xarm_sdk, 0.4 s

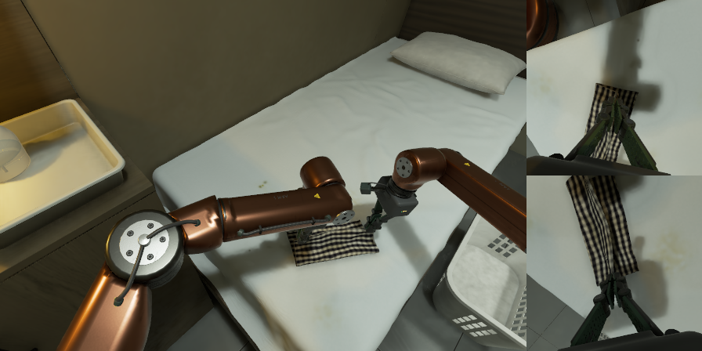R 821 -309 594, -1 9 -100, 98 20 1, 2. L 777 -98 594, 0 4 -100, 98 20 1, 2. Camera 406 2 1292, 66 2 -76, 3 -100 0
right.set_servo_cartesian([820.9, -308.9, 594.3, 179.6, -5.0, 101.3])
right.set_gripper_position(11)
left.set_servo_cartesian([777.4, -97.6, 594.4, 179.5, -2.5, 101.5])
left.set_gripper_position(15)

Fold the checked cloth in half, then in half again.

right.set_servo_cartesian([860.9, -300.3, 553.5, 179.6, -4.5, 101.4])
right.set_gripper_position(0)
left.set_servo_cartesian([818.4, -89.2, 553.7, 179.4, -2.5, 101.4])
left.set_gripper_position(0)
